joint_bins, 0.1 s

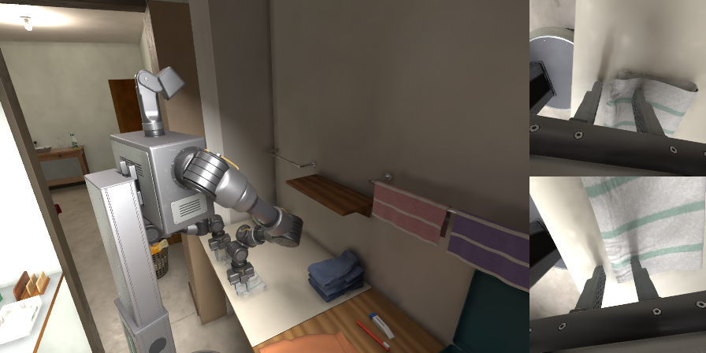R joints 45 15 -110 96 -61 -49 96, 267 -110 18, 4 -2 -100, 95 -32 4, 36. L joints -7 3 -18 94 -10 -84 99, 351 161 18, 4 -1 -100, 95 -32 5, 41. Torso joints 928. Base. Camera -294 -867 874, 66 68 -33, 71 -71 -5

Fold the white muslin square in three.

127 128 128 127 129 128 127 80 128 128 128 127 128 129 128 119 128 128 128 128
